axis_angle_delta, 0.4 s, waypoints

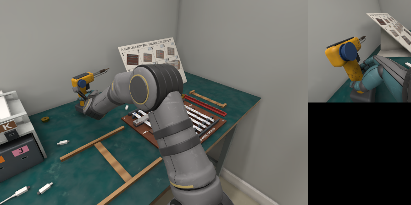R 701 -50 80, 88 32 -34, 34 -94 0, 29, tips 13 18 104, 18 58 105, 4 59 105. Base. Camera 21 172 450, 61 -60 -52, -69 -72 2

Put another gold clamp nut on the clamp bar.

position: -0.1 -1.9 -0.2; rotation: -0.96 0.01 0.28 0.5; gripper: 1.5; thumb: 0.3 2.9 -1.0; index: -0.1 -2.0 -0.7; middle: 0.0 -1.2 -0.4
base: 0.0 0.0 0.0
